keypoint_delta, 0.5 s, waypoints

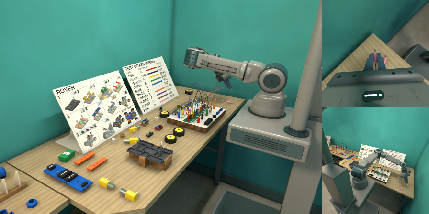R 466 501 1615, 57 80 17, 29 0 -96, 10. Base. Camera 609, 1 38 93, 100 -2 0

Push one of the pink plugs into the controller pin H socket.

R519445477430519531444518563 B500500500
